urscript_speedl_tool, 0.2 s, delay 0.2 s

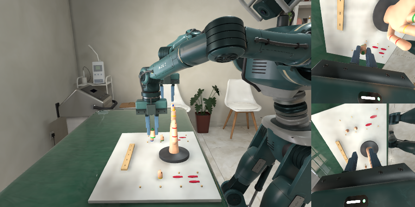R 49 200 910, 0 100 -1, 100 0 -4, 35. L -21 274 692, 0 100 0, 100 0 -1, 18. Base. Camera 452, -1 24 97, 100 4 0

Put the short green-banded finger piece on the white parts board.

speedl(in_tool([-0.115, 0.017, 0.001, 0.00, 0.00, 0.00]), a=5) # right
rq_move(173) # right
speedl(in_tool([-0.036, -0.032, 0.195, 0.00, 0.00, 0.00]), a=5) # left
rq_move(232) # left
set_base([0.000, 0.000, 0.00])
